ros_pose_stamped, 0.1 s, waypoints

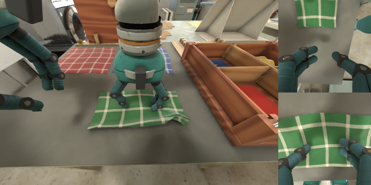R 331 -1 21, 0 0 -100, 3 -100 0, 59, tips 0 -39 146, 12 38 147, -12 38 147. L 299 174 101, 0 0 -100, -100 -2 0, 30, tips 0 24 146, 12 -23 147, -12 -23 147. Base. Head 0 48. Camera 187 0 226, 67 0 -74, 0 -100 0
right_pose: {position: {x: 0.3311, y: -0.0011, z: 0.0210}, orientation: {x: 1.000, y: 0.013, z: -0.002, w: 0.001}}
right_gripper: {position: 0.0594}
right_thumb: {thumb_x: 0.0000, thumb_y: -0.0388, thumb_z: 0.1458}
right_index: {index_x: 0.0115, index_y: 0.0378, index_z: 0.1465}
right_middle: {middle_x: -0.0115, middle_y: 0.0377, middle_z: 0.1467}
left_pose: {position: {x: 0.2988, y: 0.1740, z: 0.1015}, orientation: {x: 0.715, y: -0.699, z: 0.001, w: 0.002}}
left_gripper: {position: 0.0300}
left_thumb: {thumb_x: 0.0000, thumb_y: 0.0243, thumb_z: 0.1458}
left_index: {index_x: 0.0115, index_y: -0.0226, index_z: 0.1466}
left_middle: {middle_x: -0.0115, middle_y: -0.0230, middle_z: 0.1469}
base: {forward: 0.0000, left: 0.0000, turn_left: 0.000}
head: {pan: 0.000, tilt: 0.838}

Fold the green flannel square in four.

right_pose: {position: {x: 0.3311, y: -0.0010, z: 0.0201}, orientation: {x: 1.000, y: 0.013, z: -0.002, w: 0.001}}
right_gripper: {position: 0.0595}
right_thumb: {thumb_x: 0.0000, thumb_y: -0.0390, thumb_z: 0.1458}
right_index: {index_x: 0.0115, index_y: 0.0377, index_z: 0.1466}
right_middle: {middle_x: -0.0115, middle_y: 0.0377, middle_z: 0.1468}
left_pose: {position: {x: 0.2988, y: 0.1737, z: 0.1013}, orientation: {x: 0.712, y: -0.702, z: 0.001, w: 0.002}}
left_gripper: {position: 0.0305}
left_thumb: {thumb_x: 0.0000, thumb_y: 0.0245, thumb_z: 0.1458}
left_index: {index_x: 0.0115, index_y: -0.0229, index_z: 0.1467}
left_middle: {middle_x: -0.0115, middle_y: -0.0239, middle_z: 0.1470}
base: {forward: 0.0000, left: 0.0001, turn_left: 0.000}
head: {pan: 0.003, tilt: 0.838}
